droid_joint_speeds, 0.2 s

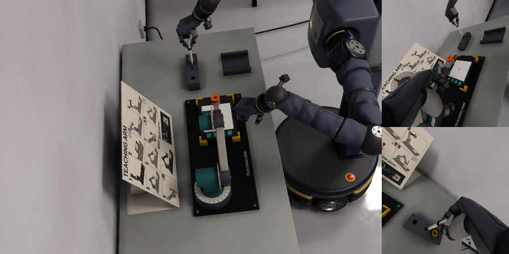R joints 88 32 -82 99 -124 82 -113, 604 -93 195, 0 0 -100, 100 1 0, 0, tips 15 36 124, 16 56 125, 6 44 64, -10 41 57, -22 41 52. L joints 121 93 -110 128 95 -63 0, 412 324 213, 0 0 -100, -82 58 0, 41, tips 15 -19 124, 24 -75 125, 6 -75 125, -10 -41 66, -22 -39 59. Torso joints 678. Base. Camera 521 1337 1625, 6 -58 -81, -99 6 -12

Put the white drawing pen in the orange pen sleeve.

[0.13, -0.14, 0.05, -0.03, 0.10, 0.16, 0.05, 0.99, 0.000, 0.000, 0.000, 0.000, 0.000, 0.000, 0.000, 0.003, -0.007, -0.005, 0.005, -0.005, -0.001, 0.005, -0.003, 0.00, 0.01, 0.00, 0.00, 0.01, 0.00, -0.02, 0.58, 0.000, 0.000, 0.000, 0.000, 0.000, 0.000, 0.000, 0.000, 0.000, 0.000, 0.000, 0.000, 0.000, 0.000, 0.000, 0.000, 0.000, 0.000, 0.00]
